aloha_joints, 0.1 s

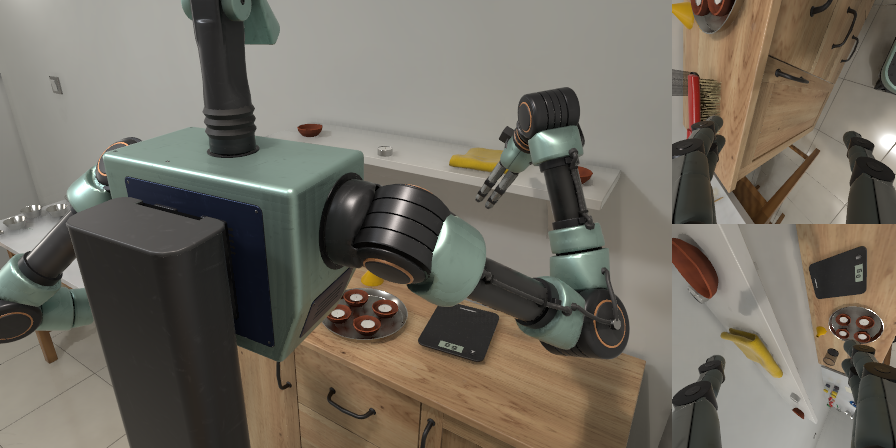R joints 38 41 126 62 -102 -131, 540 -266 505, 67 33 -67, -74 32 -59, 126, tips 0 -75 146, 12 73 147, -12 73 147. L joints -48 32 126 5 -41 38, 311 321 62, 59 0 -81, -80 -18 -58, 126, tips 0 75 146, 12 -74 146, -12 -74 146. Torso joints 819. Base. Camera -427 -441 834, 78 46 -43, 50 -87 -2
[-0.836, 0.554, 2.195, 0.092, -0.715, 0.659, 1.00, 0.000, 0.075, 0.146, 0.012, -0.074, 0.146, -0.012, -0.074, 0.146, 0.669, 0.713, 2.202, 1.074, -1.776, -2.282, 1.00, 0.000, -0.075, 0.146, 0.012, 0.073, 0.147, -0.012, 0.073, 0.147, 0.819, 0.000, 0.000, 0.000]

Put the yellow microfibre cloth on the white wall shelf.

[-0.835, 0.553, 2.195, 0.092, -0.717, 0.658, 1.00, 0.000, 0.075, 0.145, 0.012, -0.074, 0.147, -0.012, -0.073, 0.147, 0.631, 0.893, 2.181, 1.275, -1.702, -2.193, 1.00, 0.000, -0.076, 0.145, 0.012, 0.074, 0.147, -0.012, 0.074, 0.147, 0.819, 0.000, 0.000, 0.000]
